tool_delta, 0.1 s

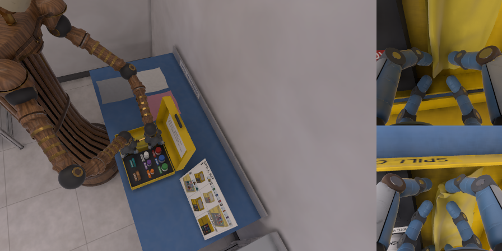R -257 1532 647, -5 99 13, 37 -11 92, 43, tips 0 -30 180, 27 0 178, 0 32 178, -30 0 178. L -74 1530 725, 7 98 18, -93 0 37, 46, tips 0 34 179, 30 1 178, 1 -32 178, -33 0 179. Base. Camera 2392, 10 86 49, 99 -11 0

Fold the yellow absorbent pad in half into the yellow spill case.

R500502492501501500508t500495499i509500501m500503501r495500500 L501501493500499500504t500501500i506499502m500497501r498500500 B500500500
